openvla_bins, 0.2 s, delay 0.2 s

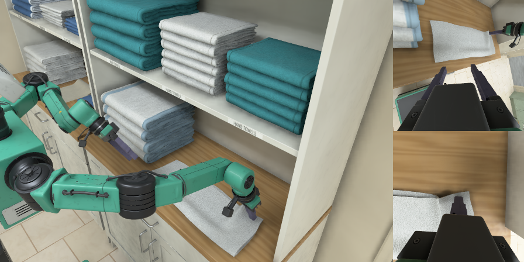R 185 281 1009, 28 67 69, 63 42 -66, 0. L -233 92 1092, 67 70 25, 46 -13 -88, 61. Camera 810, 0 -84 -55

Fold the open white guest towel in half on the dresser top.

132 131 123 128 128 128 0 128 128 128 128 128 128 195
